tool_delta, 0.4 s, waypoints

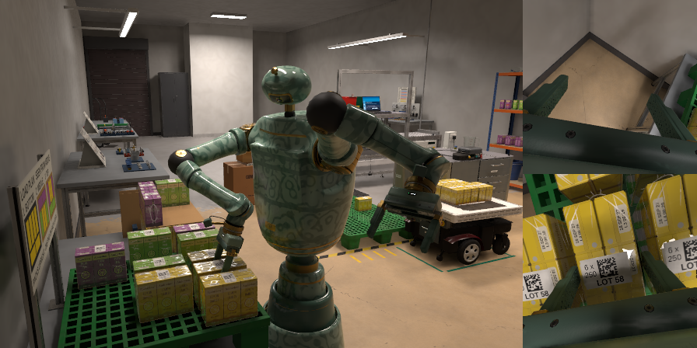R -136 578 1181, -31 94 -13, -37 1 93, 84. L 296 324 798, -51 66 -55, -73 0 68, 110. Base. Camera 838, 0 22 98, 100 0 0

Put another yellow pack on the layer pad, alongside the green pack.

R501500497500500500479 L500500500 B500500500
